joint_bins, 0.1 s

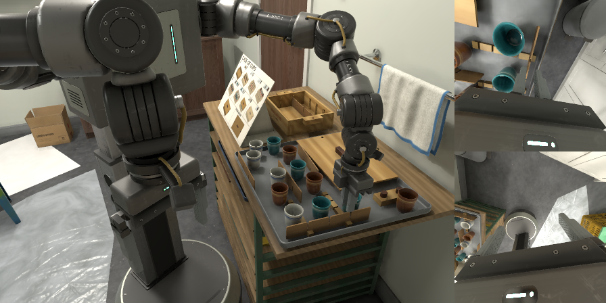R joints 112 34 -107 97 -83 17 151, 544 -276 358, 0 0 -100, 0 -100 0, 110. L joints 85 23 -121 72 -57 5 21, 585 257 88, 0 0 -100, 86 -52 0, 17. Torso joints 817. Base. Camera 863 -449 718, -62 58 -53, 71 70 -7

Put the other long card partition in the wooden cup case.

128 128 128 128 128 128 128 255 126 128 127 127 129 128 126 39 128 128 128 128
